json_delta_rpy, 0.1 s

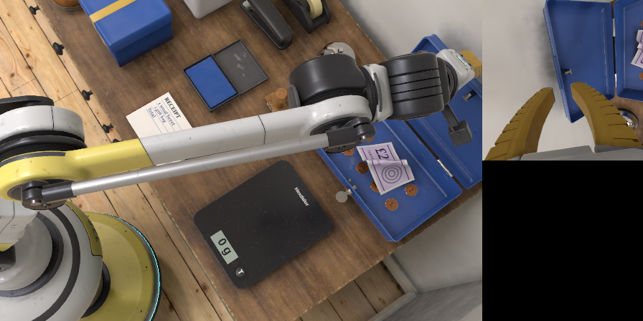R 821 -238 244, 70 2 -71, -71 -2 -71, 30. Camera 302 -364 1022, 18 24 -95, 84 -55 2

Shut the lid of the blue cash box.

{"arm": {"position": {"x": 5.7, "y": -0.1, "z": -5.7}}}
